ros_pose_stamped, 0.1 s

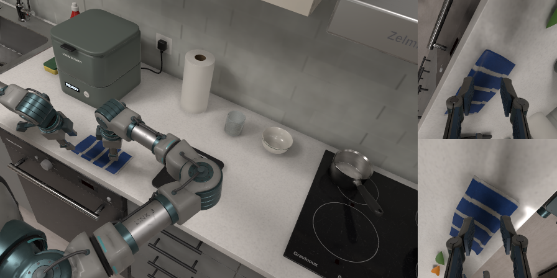R 474 -10 84, 21 19 -96, -84 -47 -28, 36. L 432 130 83, 42 1 -91, 79 49 37, 36. Base. Camera -93 -518 931, 66 24 -71, 46 -88 14
right_pose: {position: {x: 0.4741, y: -0.0101, z: 0.0844}, orientation: {x: -0.857, y: 0.495, z: -0.046, w: 0.136}}
right_gripper: {position: 0.0356}
left_pose: {position: {x: 0.4321, y: 0.1304, z: 0.0835}, orientation: {x: 0.492, y: 0.844, z: 0.111, w: 0.182}}
left_gripper: {position: 0.0364}
base: {forward: 0.0000, left: 0.0000, turn_left: 0.000}

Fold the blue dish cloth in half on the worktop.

right_pose: {position: {x: 0.4913, y: -0.0071, z: 0.0878}, orientation: {x: -0.895, y: 0.431, z: -0.016, w: 0.117}}
left_pose: {position: {x: 0.4318, y: 0.1267, z: 0.0859}, orientation: {x: 0.429, y: 0.880, z: 0.094, w: 0.183}}
base: {forward: 0.0000, left: 0.0002, turn_left: 0.000}
